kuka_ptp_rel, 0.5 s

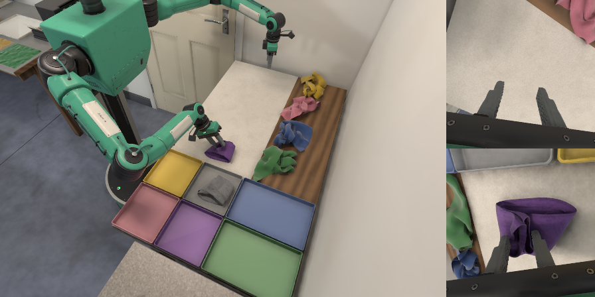R joints 67 22 -100 107 -149 76 -2, 554 -7 59, 52 7 -85, -84 -12 -53, 33. L joints 83 66 -88 86 88 -85 40, 604 505 203, -1 -1 -100, 34 -94 1, 50. Torso joints 689. Base. Camera 894 -695 1013, -26 56 -79, 91 42 0

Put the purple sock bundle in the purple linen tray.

R: PTP_REL {A1 3.45, A2 2.67, A3 -1.44, A4 2.64, A5 5.03, A6 -6.15, A7 -11.73}
R: GRIP(37.4)
